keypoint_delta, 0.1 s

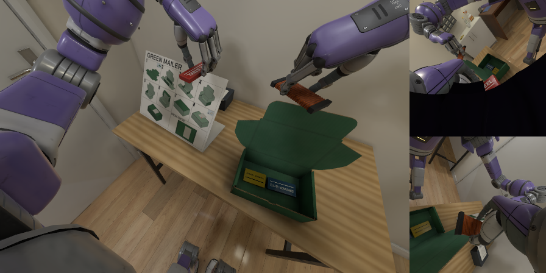R 188 155 241, -3 94 35, -100 0 -9, 29, tips 15 16 124, 15 76 125, 7 45 63, -10 43 56. L -14 165 351, 11 98 15, -80 0 60, 29, tips 15 -20 124, 21 -64 126, 4 -64 126, -13 -60 121. Base. Head 25 52. Camera 1306, 0 79 62, 100 0 0

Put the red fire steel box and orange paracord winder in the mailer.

R500500500486501499516500502t501517497i501482496m500500500r500500500 L501500500511500491487500509t500485497i500508498m500504499r501502500 B480472505 E500500
